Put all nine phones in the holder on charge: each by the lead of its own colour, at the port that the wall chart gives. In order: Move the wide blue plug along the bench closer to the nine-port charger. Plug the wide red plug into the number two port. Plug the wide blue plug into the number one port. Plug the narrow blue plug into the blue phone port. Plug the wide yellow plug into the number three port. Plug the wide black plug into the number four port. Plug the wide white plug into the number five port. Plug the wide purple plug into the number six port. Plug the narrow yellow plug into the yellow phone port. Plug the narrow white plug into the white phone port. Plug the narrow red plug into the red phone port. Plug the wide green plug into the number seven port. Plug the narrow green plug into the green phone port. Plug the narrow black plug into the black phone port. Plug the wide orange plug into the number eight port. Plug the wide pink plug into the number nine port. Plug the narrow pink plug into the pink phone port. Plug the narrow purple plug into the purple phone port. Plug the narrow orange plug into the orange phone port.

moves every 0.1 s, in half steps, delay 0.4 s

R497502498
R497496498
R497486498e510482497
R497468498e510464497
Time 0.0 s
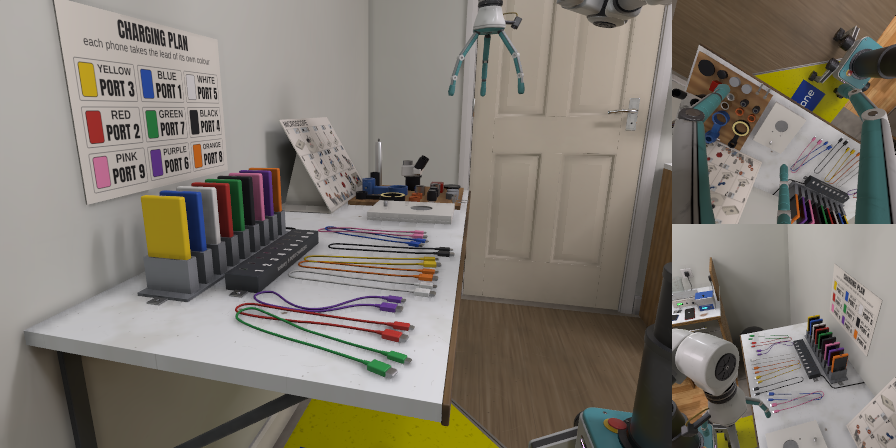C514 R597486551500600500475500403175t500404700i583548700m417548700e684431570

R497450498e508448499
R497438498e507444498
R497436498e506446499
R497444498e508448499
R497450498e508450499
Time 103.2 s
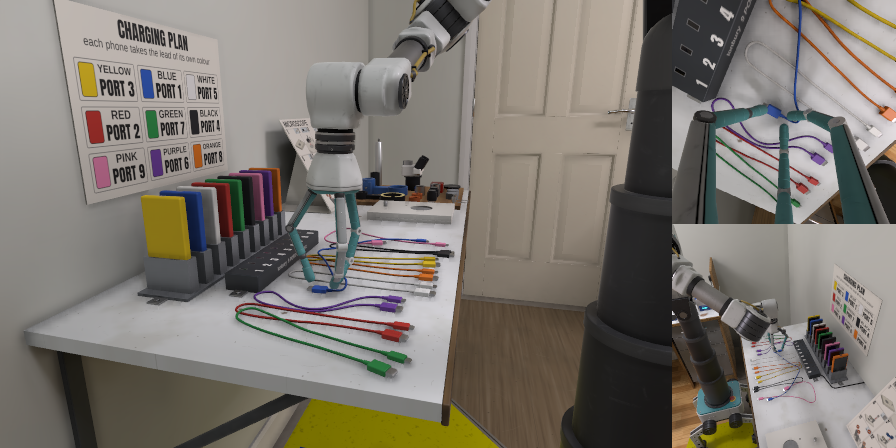C514 R497563413496600501597504474027t500465699i511506700m489506700e553456481

hold
Rt500495500
hold
R502502501
hold
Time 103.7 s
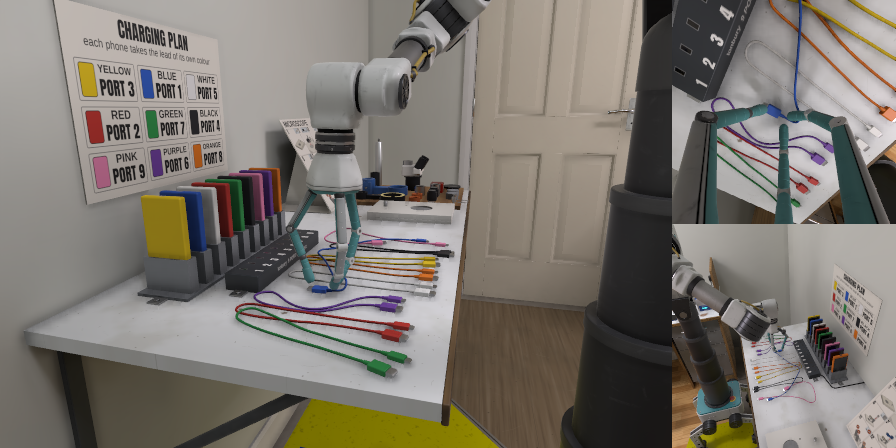C514 R497563413496600500597504475032t500459699i511506700m488506700e553456481

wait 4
R504504501502496501500
R506510502502494501500
R506514502500494500500
R504514501
R502512501
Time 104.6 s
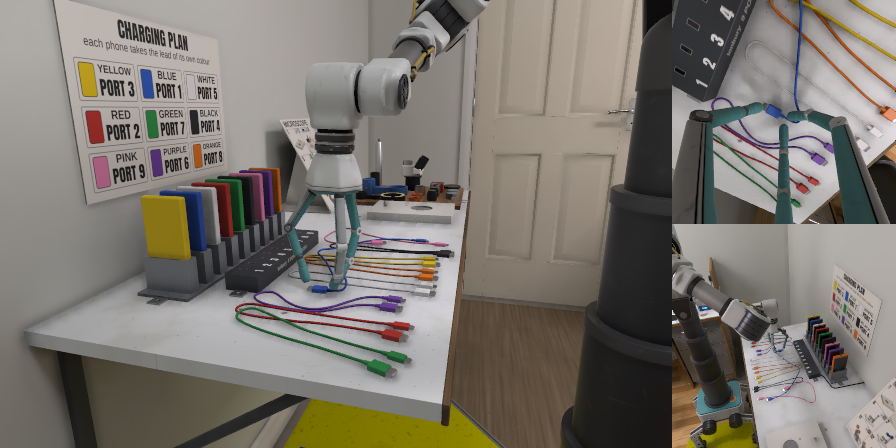C514 R497563413496600501597504476032t500458700i511506700m488506700e552456481

R502510501
R500510503
hold
R502508501
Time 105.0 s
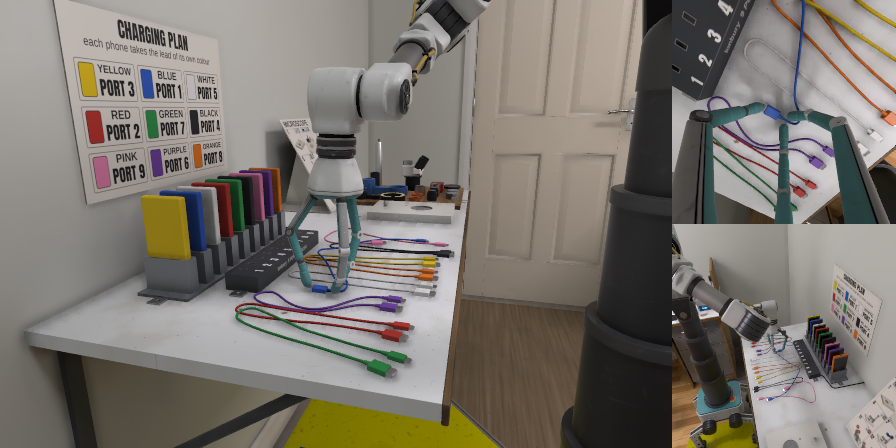C514 R498565413496600501597504477032t500458700i511506700m488506700e553456480

Ri501501499m500500499
hold
Rt500500499i502501499
R503504502i502501500m500501500
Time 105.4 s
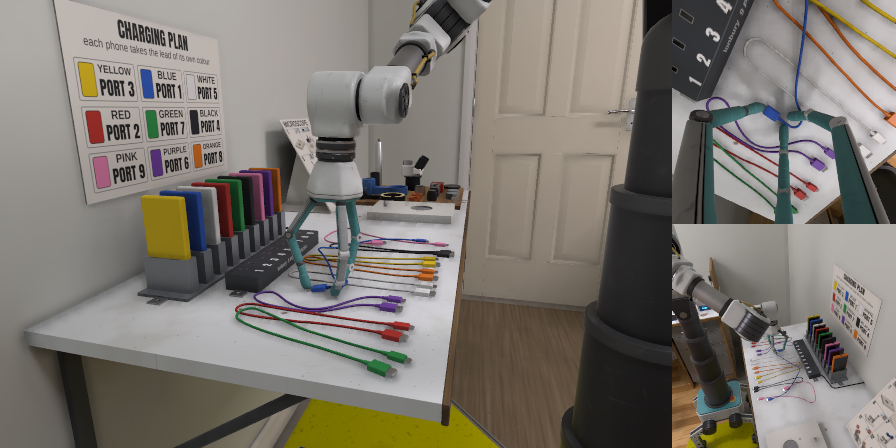C514 R498566413496600501597504478032t500458700i511506700m489506700e552457480

Ri495497501m507496501
Rt500500501i493496501m510495502
Ri490494502m509495502
Rt500501502i490494500m509495501
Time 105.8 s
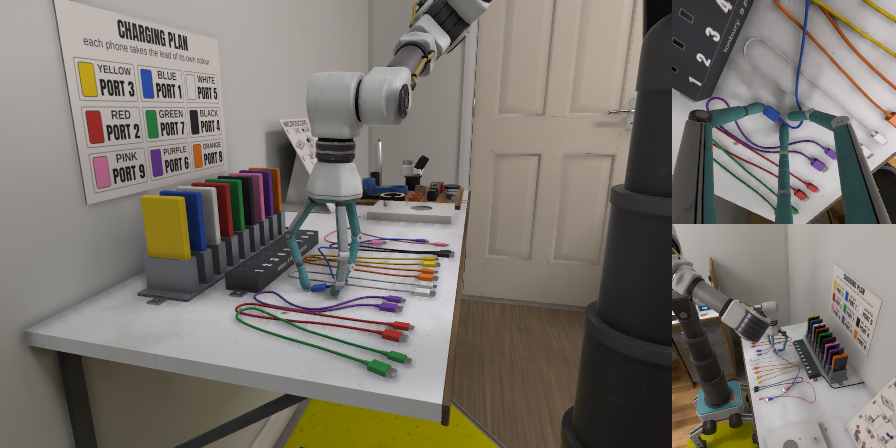C514 R497566413496600501597504478033t500458699i512507699m489506699e552457480

Ri492497499m507495499
Rt500502501i492497496m506496496
Rt500502499i493500495m502500496
Rt500501498i495502496m498503497
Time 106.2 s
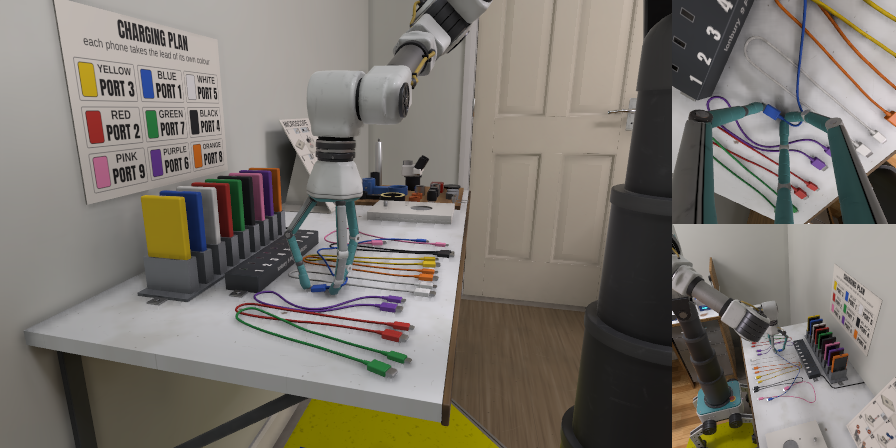C514 R498565412496600500597504478024t500457700i507503702m495502702e552457480

Rt500500497i497501498m500503497
Ri500499500m501501499
Rt500498500i501499501m502500501
Rt500498501i502499501
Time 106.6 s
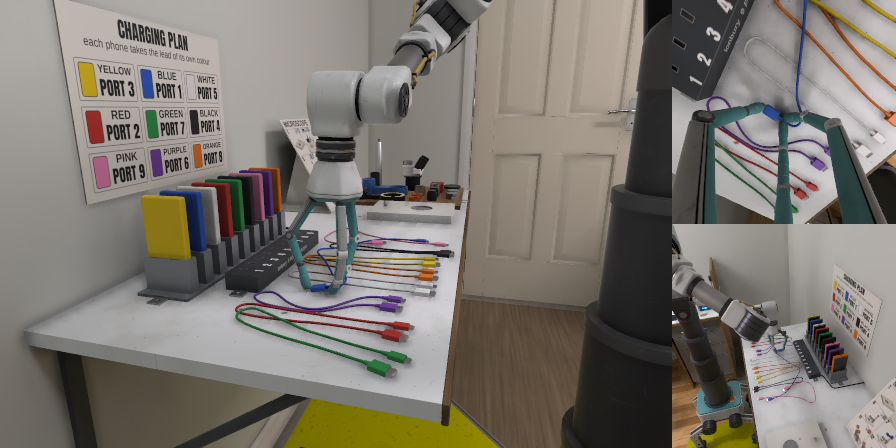C514 R497566413496600501597504478024t500459699i505504699m493503699e553457480

Rt500497503i502498502m503500501
Rt500499504i502498502m504500501
Rm505501501
R500504503499502494500t500505501m505501500
R499504504500506490500t500508498i500497499m505501498
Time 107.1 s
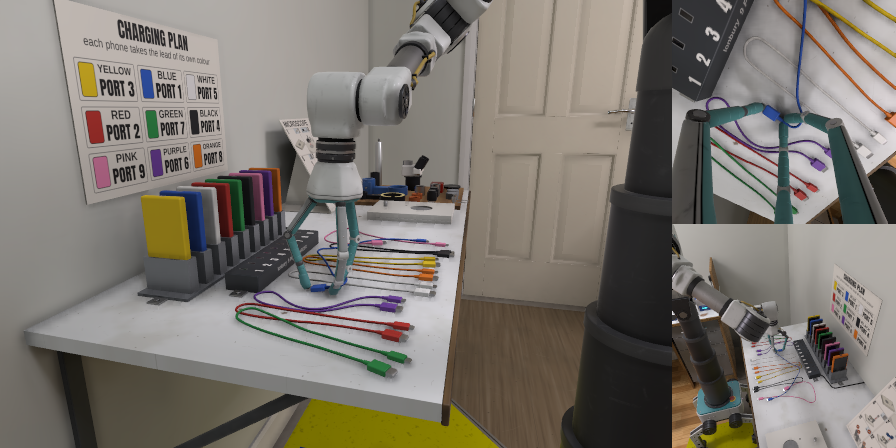C514 R497566413496600500597504478026t500456699i506503700m493503700e552457480

R502502504502506501500t500507496i499497498m504501497
R506502502506504519500t500502497i498500498m499499499
R510500500508500536500t500499497i495501497e533516512
R508498499510500543500t500496499i496503498
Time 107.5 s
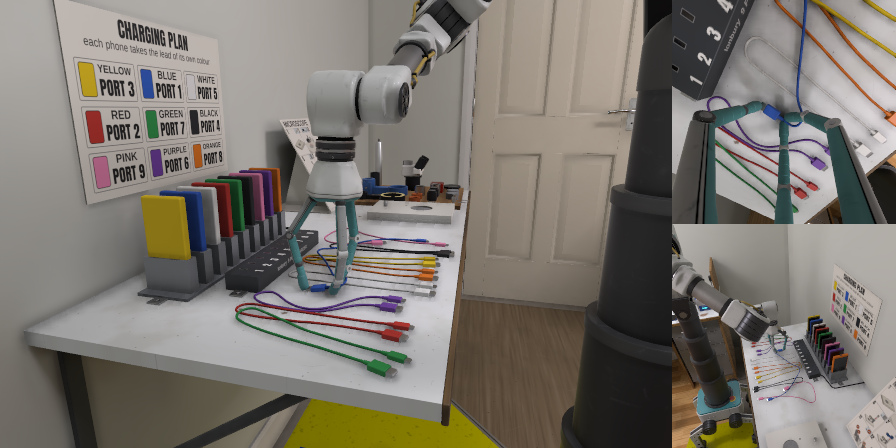C514 R497565413497600500597503477026t500455702i507504701m495504701e552457479

R506498499511500546500t500498501i500501500m499500500
R506500499511500546500i502500502
R506500499511500546500
R506500499509500544500t500501501
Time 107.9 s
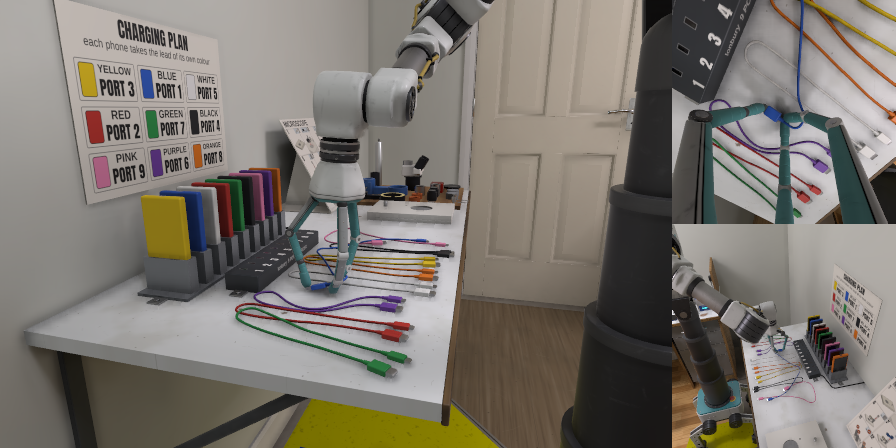C514 R497565413483598505595518476023t500458697i504504698m495503700e556459481

R506502499509500544500
R506504499511500546500
R506504499511500546500
R506504499510498543500
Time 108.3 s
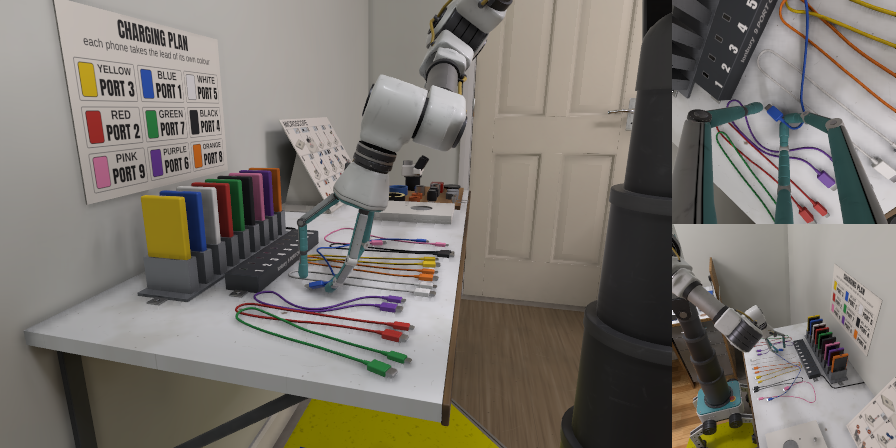C514 R496564413458590511587543477025t500457699i506504700m495503699e564465481

R506502499507498530500
hold
hold
R502502501
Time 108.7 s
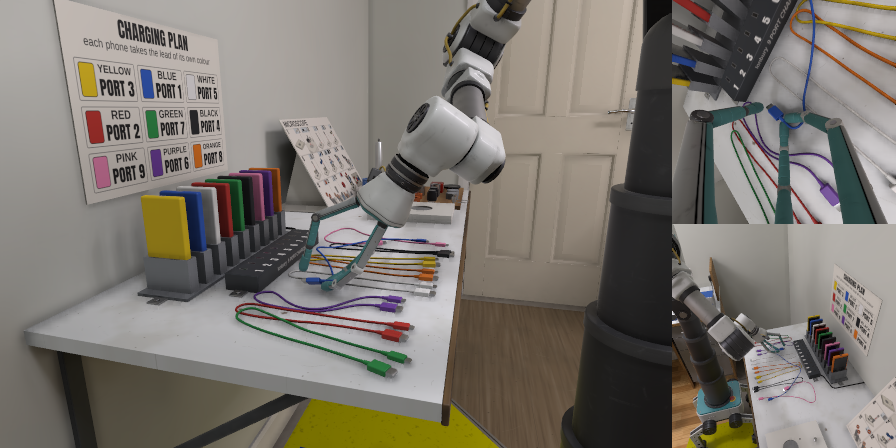C514 R495564414439578516575563480024t500458700i506504700m494503699e571472479

hold
R502500501
R502492501
R502484501
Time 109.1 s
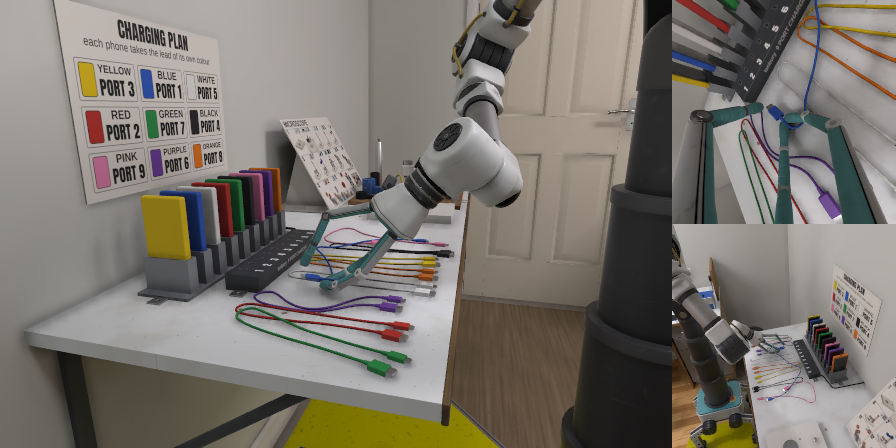C514 R495563413431571517569571483024t500458700i506504700m494503699e573473478

R502484501
Ri499499499
Ri499498499
Ri499498498
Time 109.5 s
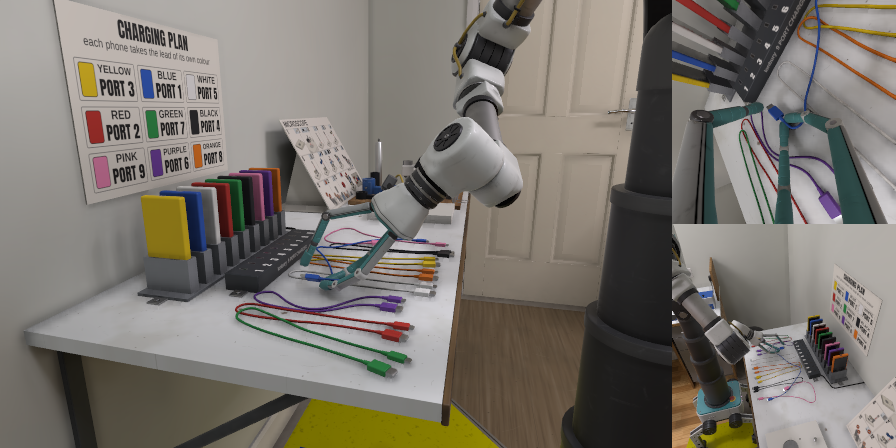C514 R495562414431571517569571483024t500458700i506504700m494503699e573473478

Ri499499500
Ri500501500
Ri500501501
Rt500517500
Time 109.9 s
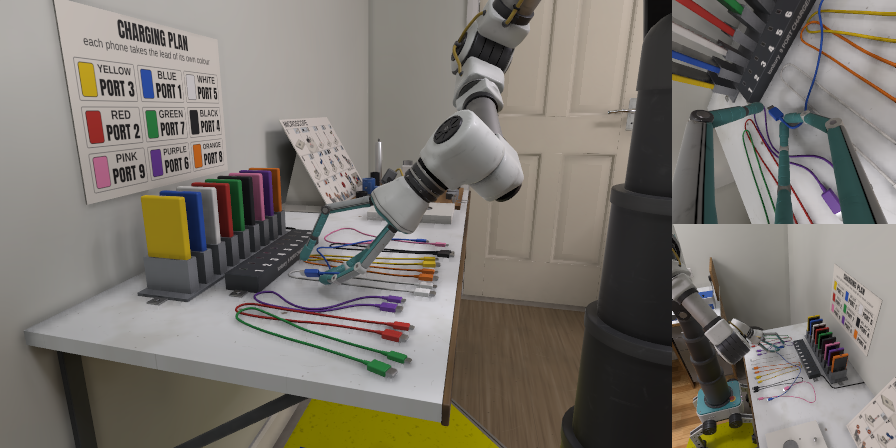C514 R495561414431571517569571483024t500458700i506503699m494503699e573473479

Rt500515501
Rt500515501
Rt500515500
Rt500515499
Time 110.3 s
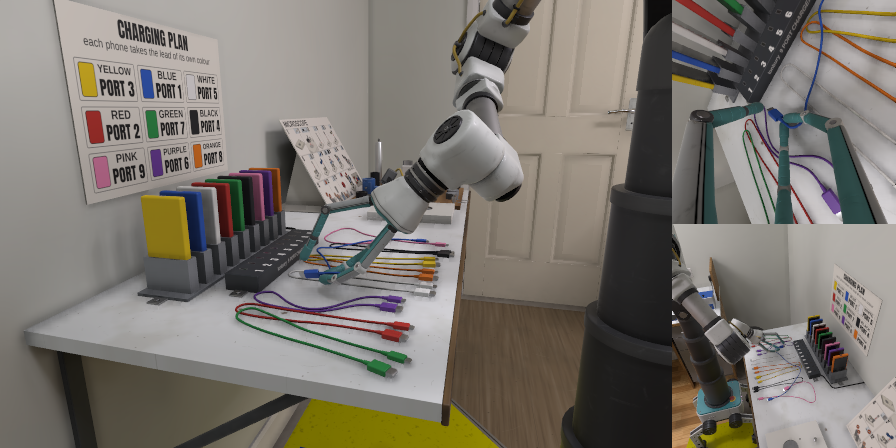C514 R495561414431571517569571483021t500463700i506503700m494504699e573473479

hold
Rt500508498m501498500
Rt500508498m502496499
Rt500508498m503494499
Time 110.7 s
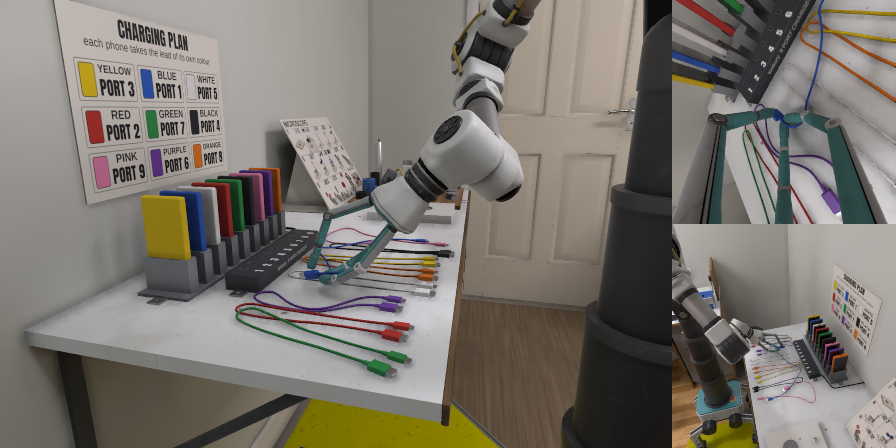C514 R495561414431571517569571483007t500483701i506503700m494504700e573473479

Rt500504499m504493498
Rt500501499m506491497
Rt500498499m507490495
hold
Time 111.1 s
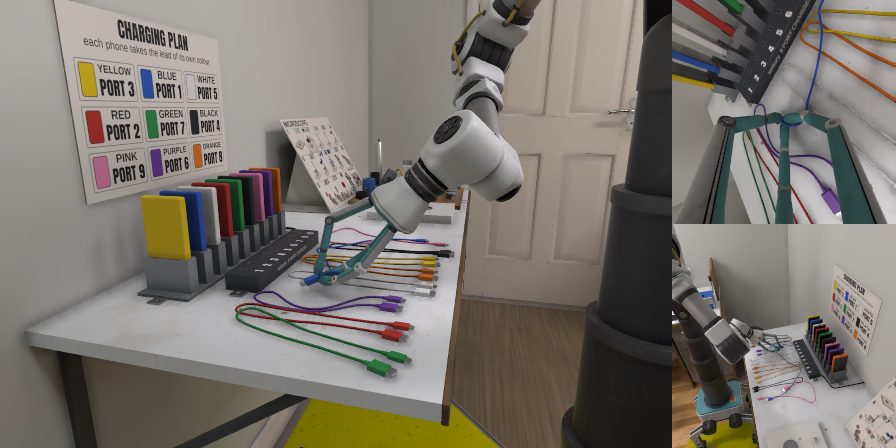C514 R495561413431571517569571483002t500492699i505503700m493505700e573473479

hold
hold
R499496502494510491500
R493488502488520479500
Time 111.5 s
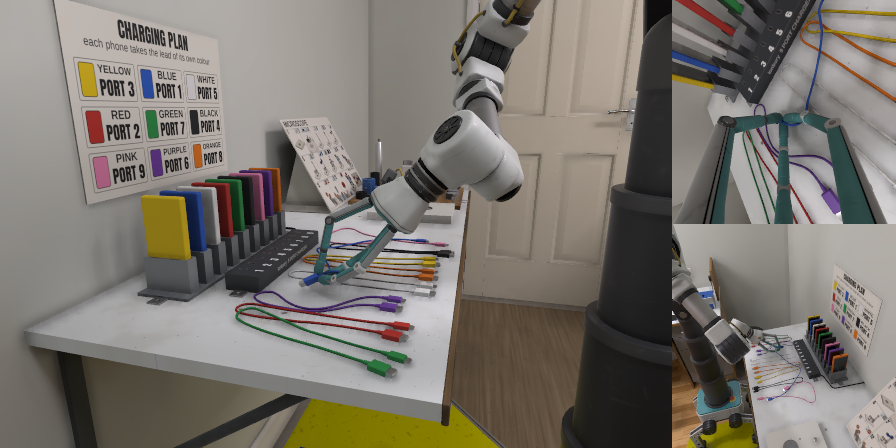C514 R495561413431571517569571483003t500489699i505503700m494502699e573473479

R489482502484528471500
R489482502481530468500e462484497
R489484502481530468500
R489484502481528468500
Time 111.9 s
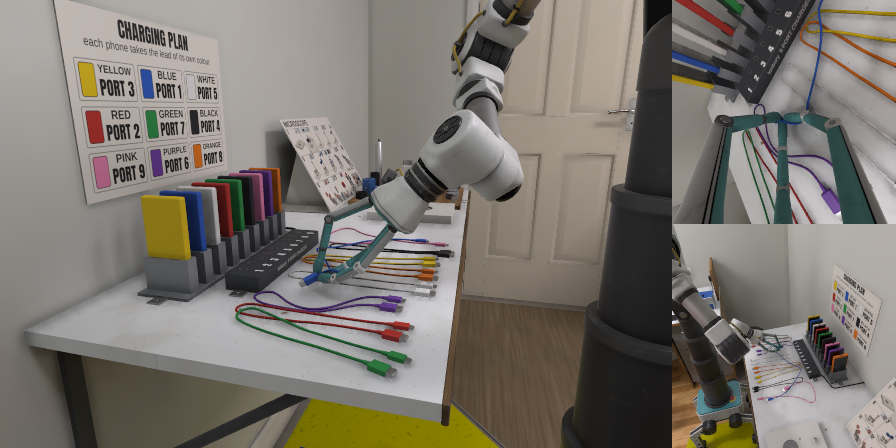C514 R494560414436574518571567477003t500488699i506502700m494501699e572472478

R488484503482528467500
R490484503482528467500
R489484504482530467500
R490488503481530468500
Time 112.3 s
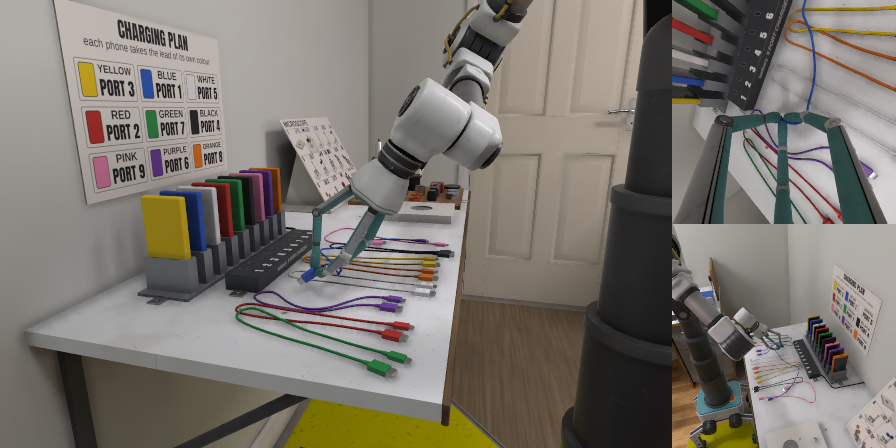C514 R493559414452585519576552460003t500488699i506502700m494501699e566470478

R489490504481530468500
R488492506481528468500
R488494506482528467500
R488494506482528467500
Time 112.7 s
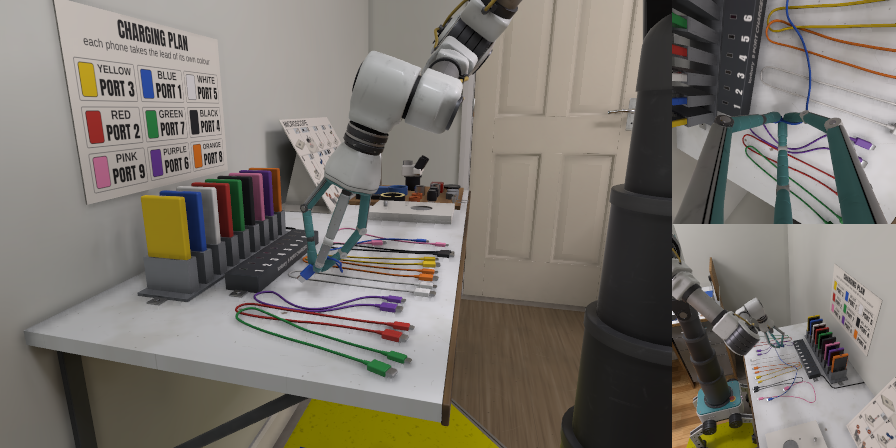C514 R493556414472595516576532443003t500488699i506502700m494501699e561467477

R489496504482530467500
R491496506481530468500
R491498508483530470500
R490500507483528470500
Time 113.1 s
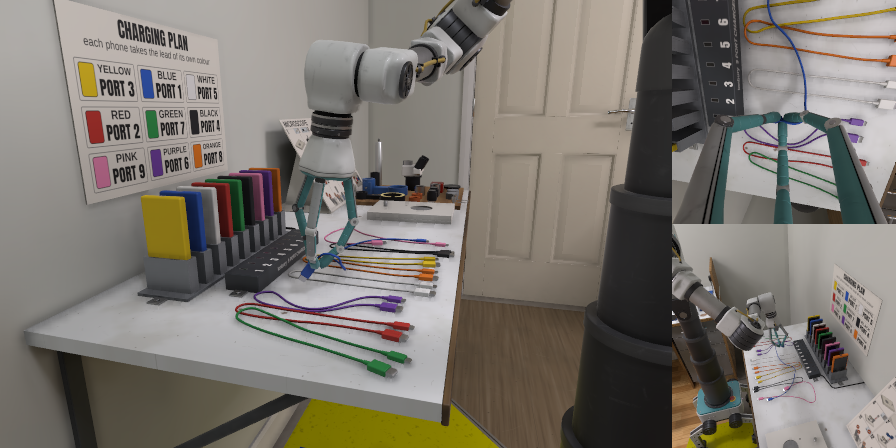C514 R492555414493599508568511428003t500488699i506502700m494501699e556465476

R491502506481528468500
R492504507481528468500
R492504507481530468500
R491504508481530468500
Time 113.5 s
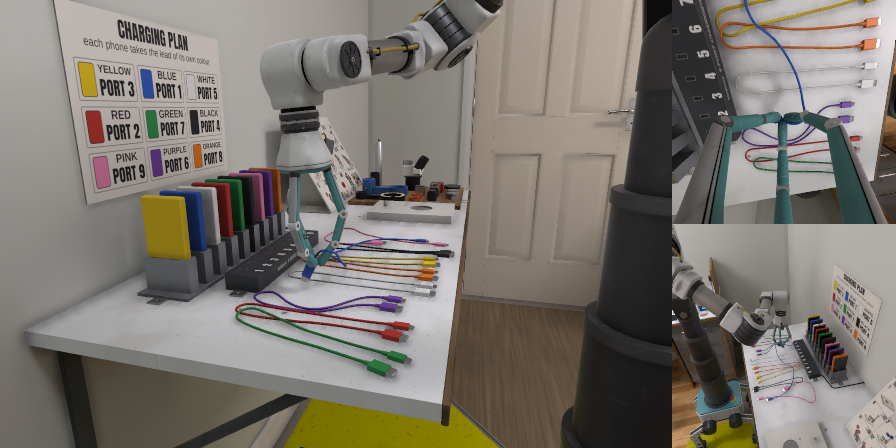C514 R491555415513599497554491417003t500488699i506502700m494501699e552464474

R491504508481530468500
R494504508483528470500
R494506508483528470500
R494504508484526471500
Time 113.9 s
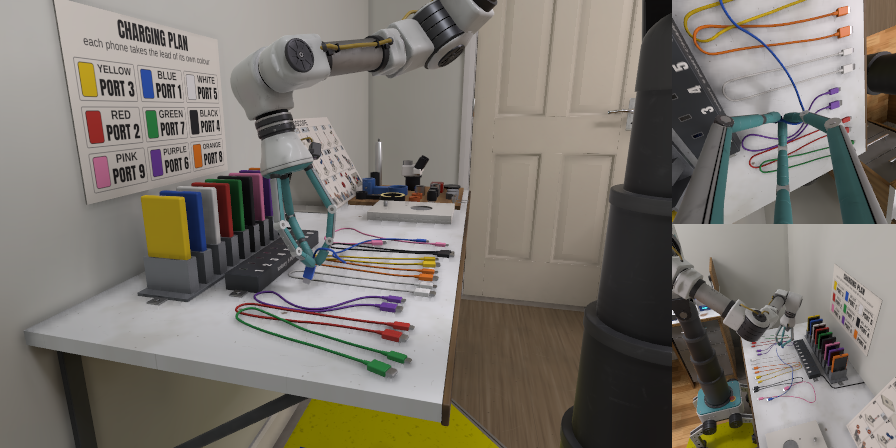C514 R490555415529594483536472411003t500488699i506502700m494501699e548464470

R496504505488520479500
hold
hold
hold
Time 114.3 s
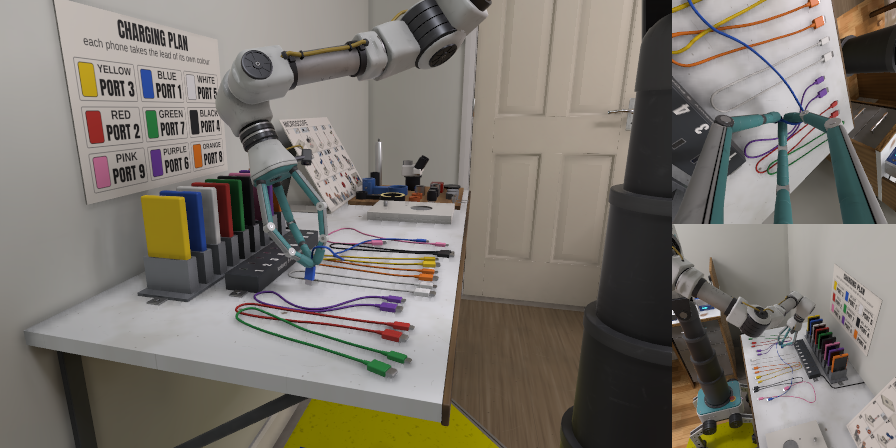C514 R489555415543583465511456411003t500487699i506502700m494501699e543464464

hold
R503508502
R503516502
R504518501
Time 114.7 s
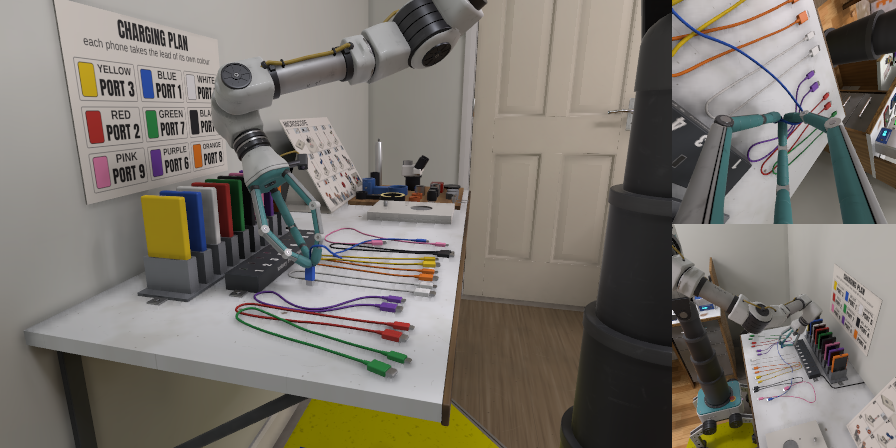C514 R489555415545580461505454411003t500487699i506502700m494501699e542464462

R503514500
R502510501
R502508501
hold
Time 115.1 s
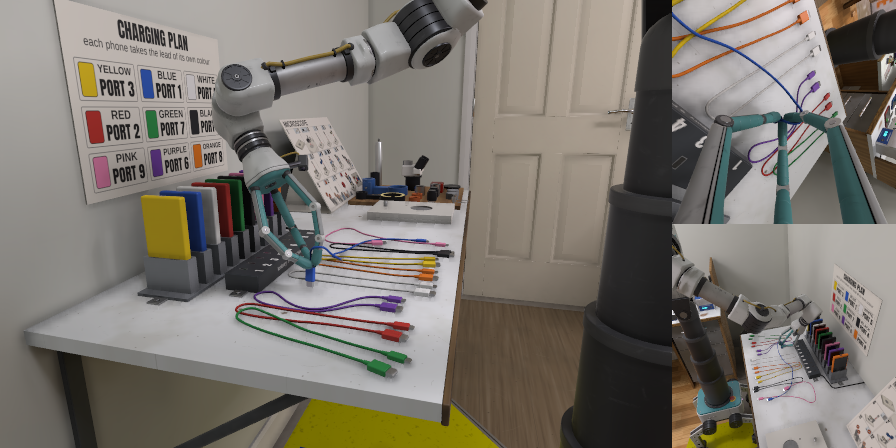C514 R489557415546580461505454411003t500487699i506502700m494501699e541464461

hold
hold
Rt500498502m499504502
Rm499506503
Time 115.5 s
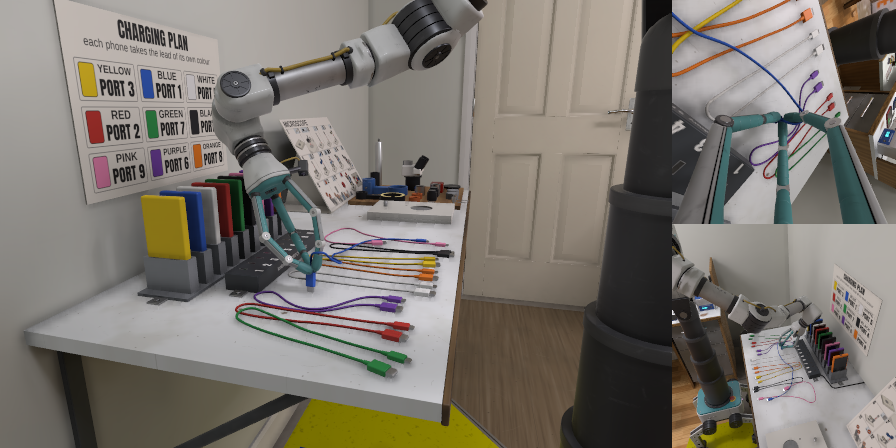C514 R489558415546580461505454411003t500488699i506503700m495501699e541465460

Rt500497503m498507503
Rt500499501
Rt500501499m500498499
Rt500502498m501496498
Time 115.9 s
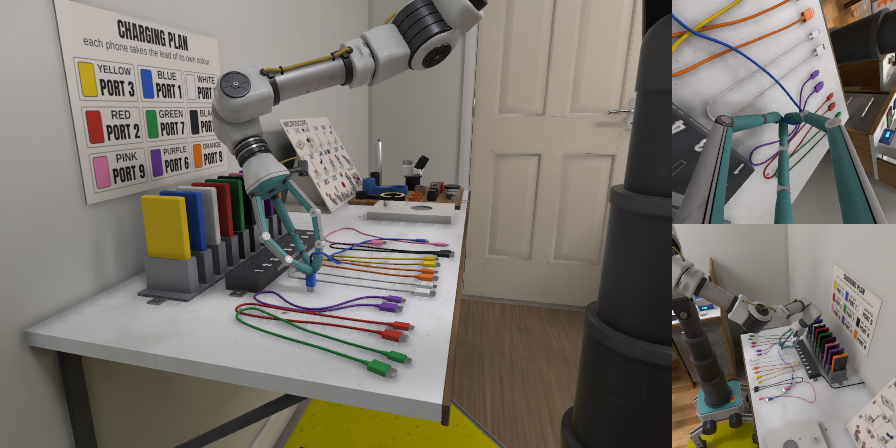C514 R489558415545580461505454411006t500486700i506503700m494505701e541465460

Rm501496498
hold
Rm501497499
Rm502496499
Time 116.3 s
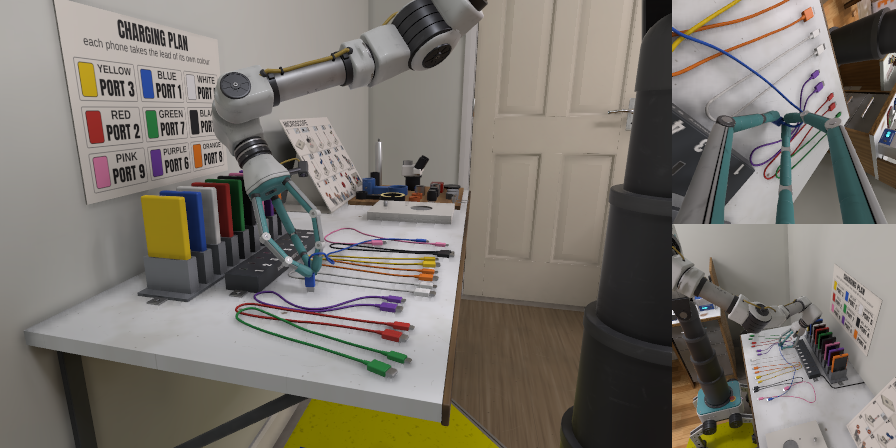C514 R489558415545580461505454411006t500486700i505503700m494506701e541465460

Rm503495499
Rt500501499m504495498
Rt500502499
Rt500503499m504497498
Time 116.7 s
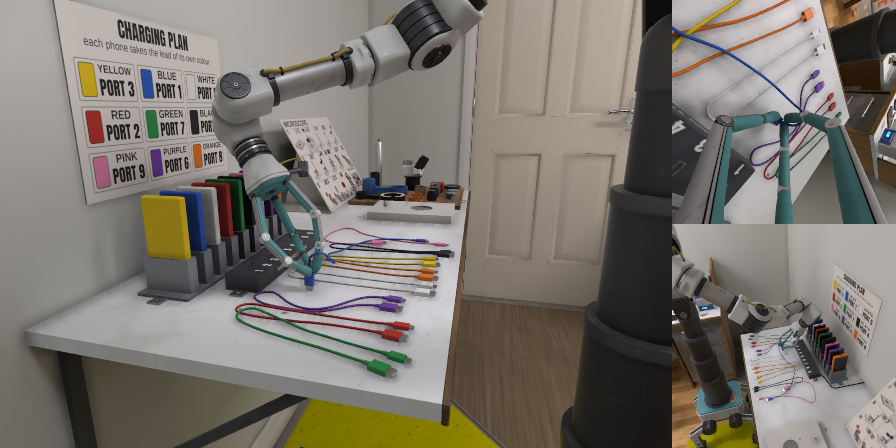C514 R489558415545580461505454411005t500486700i506503700m494503700e541465460

R504502501502498511500t500504499
R507500500504496521500m504498498
R512500501507494530500t500505499m503499498
R513498500508496533500
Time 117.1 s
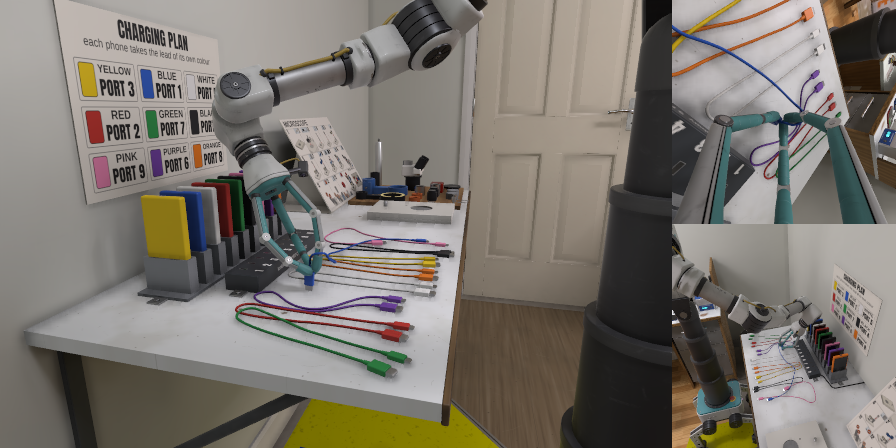C514 R489558415545580461505454411005t500486699i506503700m495502699e541465460

R511498498508496533500
R510498497508496533500e545498544
R510500497508498533500
R511500498508498533500
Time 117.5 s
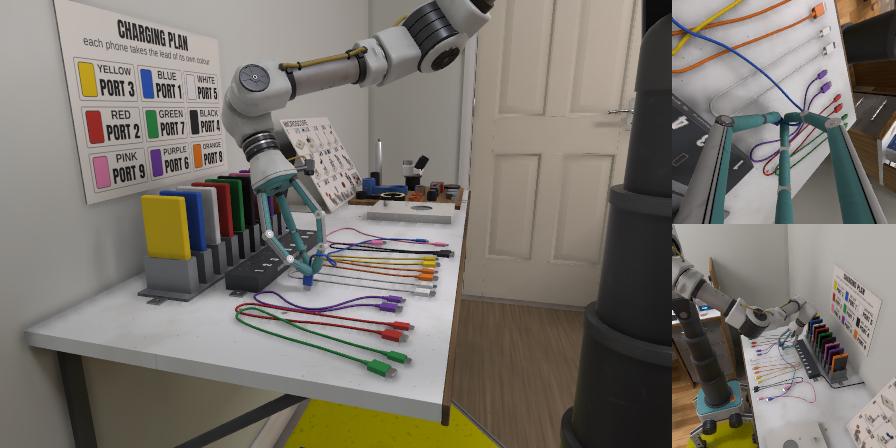C514 R489558415532588466515460410004t500489699i506503700m495505699e549466468

R511502498508500533500
R511500498507500530500
R508500499504500521500
R504500501502500511500
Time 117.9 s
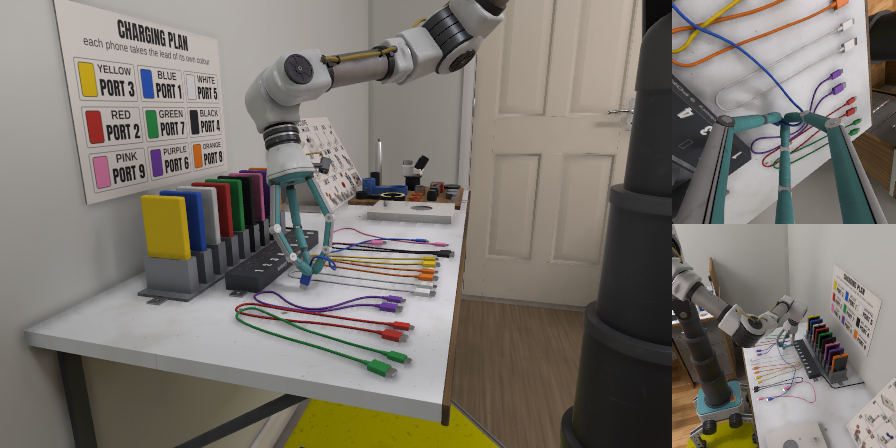C514 R489559415517594471523467408004t500489699i506503700m495505699e558466476

R502502501
hold
hold
R507498498507490508500
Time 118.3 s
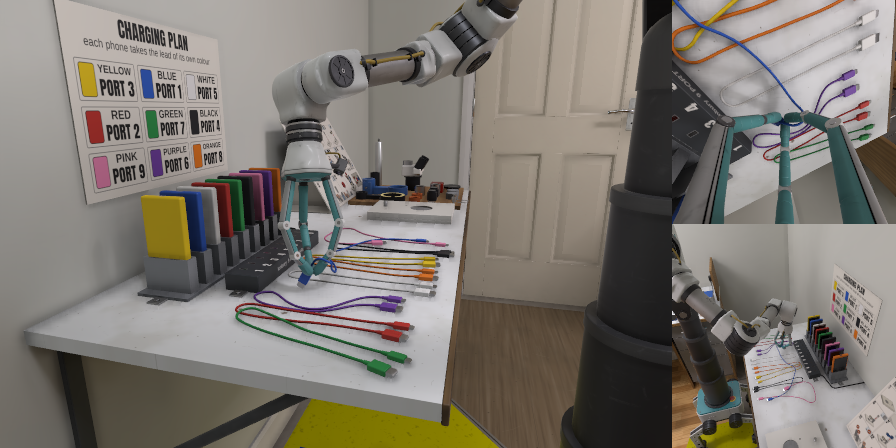C514 R489559415503596474527474407004t500489699i506503700m495505699e565467480

R512496497515478516500
R518494493520470523500
R518496493522468524500
R515498494520468523500
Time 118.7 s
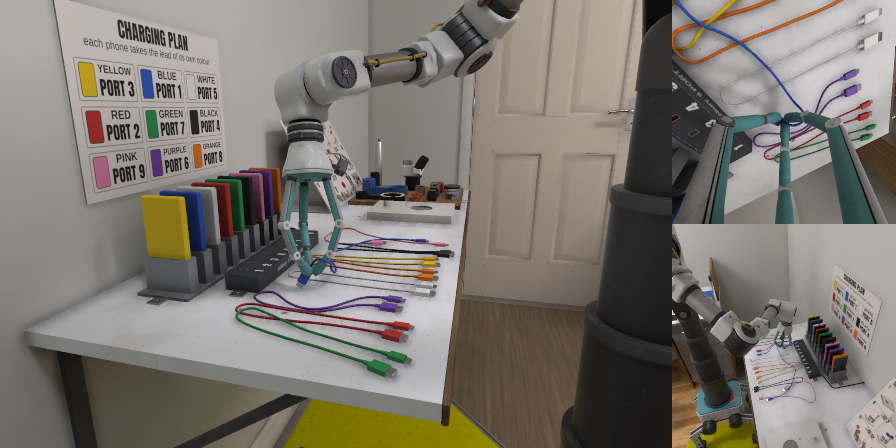C514 R489559415502597476530476408004t500489699i506503700m495505699e565467480

R514500495520468523500
R514502495522468524500
R515504496522468524500
R514506495522468524500
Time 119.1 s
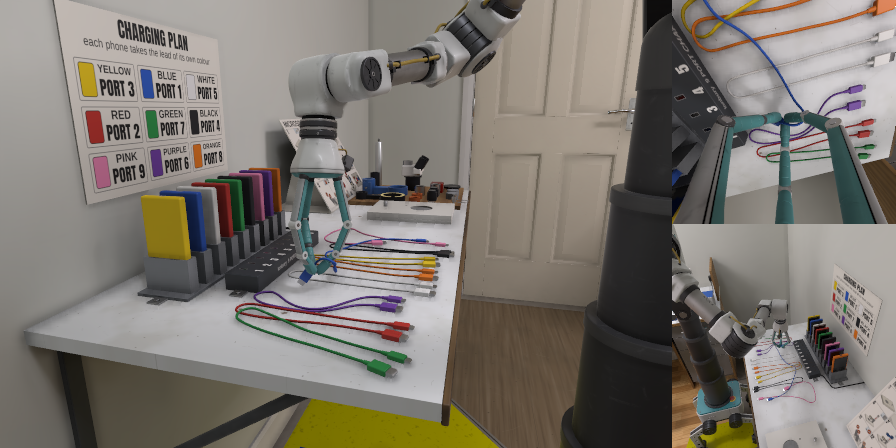C514 R491558414493599486547491412004t500489699i506503700m495505699e567467481

R514508495522468524500
R514510495522468524500
R515510496521468526500
R514510498519468524500
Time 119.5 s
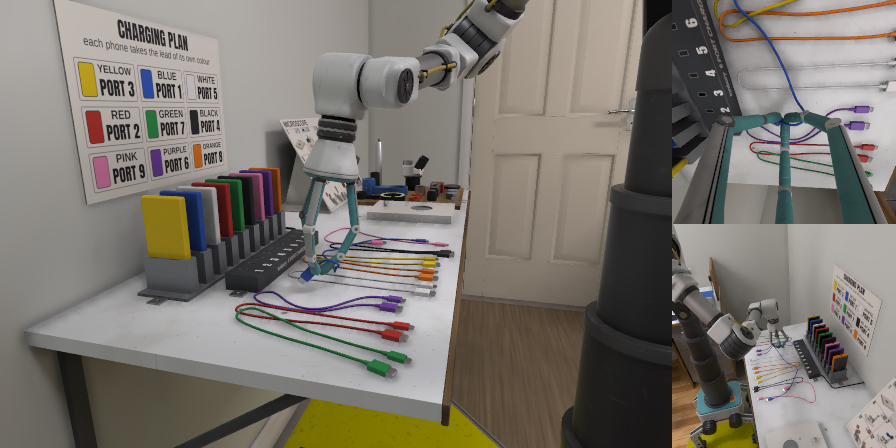C514 R492558414481598497563510423004t500489699i506503700m495505699e569468481

R513510500519468524500
R513510500522468524500
R514512498522470524500
R514512498522470524500
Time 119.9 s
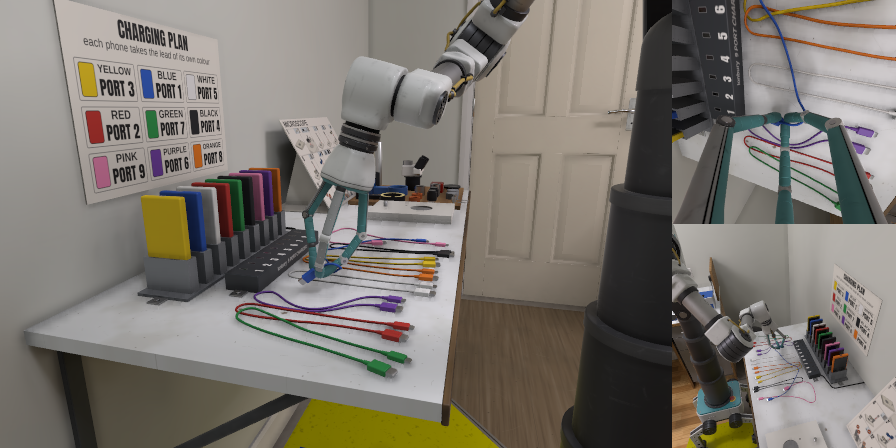C514 R493559414465594505575531441004t500489699i506503700m495505699e572469481

R513512500522468524500
R512512501522468524500
R513512500519468524500
R513512500519468524500
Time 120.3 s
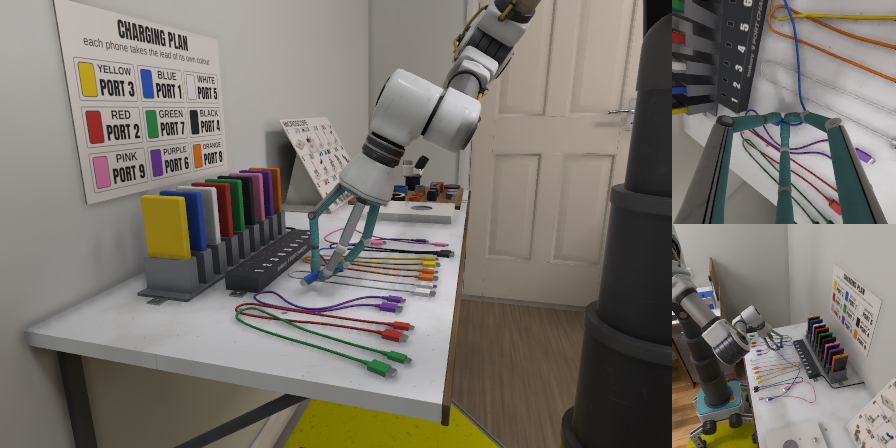C514 R494560414453588509578546458004t500489699i506503700m495505699e575471481

R513512500520470523500
R510508500515478516500
hold
hold
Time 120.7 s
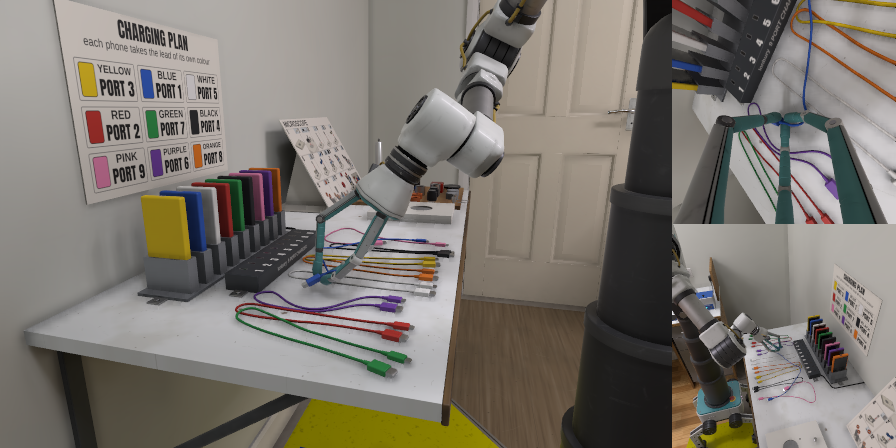C514 R495562414440579509577561480004t500489699i506503700m495505699e579472482

hold
Rt500487500m499497501
Rt500489499m499496502
Rt500489498m499496501
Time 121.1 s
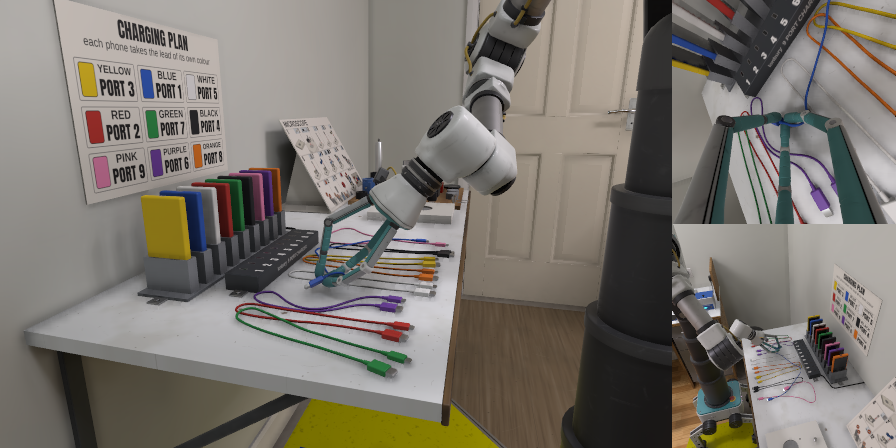C514 R495562413434574508574567491004t500489699i506503700m495505699e580472482

R502502501t500489500m501500500
Rt500492501
Rt500497501m501502499
hold
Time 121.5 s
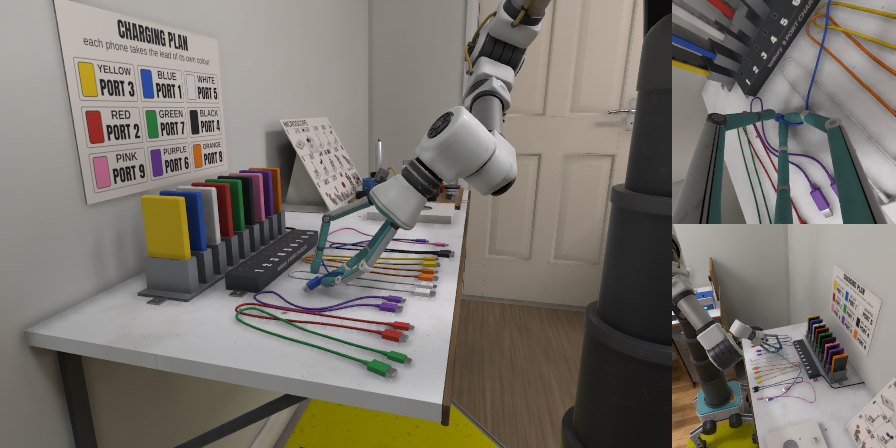C514 R495562413434574508574567491012t500476698i506503700m493501700e580472482

Ri500500499
Rt500500501
hold
Rt500499500i499500500
